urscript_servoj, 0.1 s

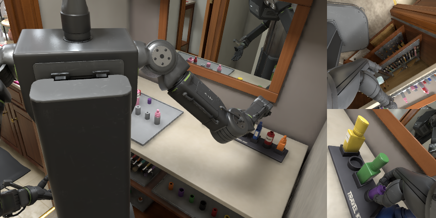R joints -33 41 53 69 70 -49 -33, 212 -710 884, 0 -2 -100, 88 -48 1, 17, tips 13 23 104, 20 53 105, 6 53 105, -8 35 47, -18 35 42. L joints -54 7 2 97 107 -49 55, 146 114 815, 64 -73 22, -5 25 97, 81, tips 13 10 103, 18 -89 104, 3 -90 105, -11 -90 102, -24 -88 86. Torso joints 847. Base. Camera -620 -2 1621, 78 -28 -56, -28 -96 8
servoj([-0.5773, 0.7139, 0.9167, 1.2098, 1.2135, -0.8542, -0.5757]) # right
rq_move(202) # right
set_thumb([0.013, 0.023, 0.104]) # right
set_index([0.020, 0.053, 0.105]) # right
set_middle([0.006, 0.053, 0.105]) # right
set_ring([-0.008, 0.035, 0.047]) # right
set_little([-0.018, 0.035, 0.042]) # right
servoj([-0.9414, 0.1241, 0.0384, 1.6879, 1.8621, -0.8637, 0.9645]) # left
rq_move(0) # left
set_thumb([0.013, 0.010, 0.103]) # left
set_index([0.018, -0.089, 0.104]) # left
set_middle([0.003, -0.090, 0.105]) # left
set_ring([-0.011, -0.090, 0.102]) # left
set_little([-0.024, -0.088, 0.086]) # left
set_torso([0.847])
set_base([0.000, 0.000, 0.0000])

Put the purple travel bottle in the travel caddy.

servoj([-0.5787, 0.7127, 0.9183, 1.2099, 1.2145, -0.8541, -0.5771]) # right
rq_move(246) # right
set_thumb([0.013, 0.024, 0.104]) # right
set_index([0.020, 0.052, 0.105]) # right
set_middle([0.006, 0.052, 0.105]) # right
servoj([-0.9419, 0.1236, 0.0376, 1.6892, 1.8609, -0.8624, 0.9650]) # left
set_base([0.000, 0.000, -0.0003])
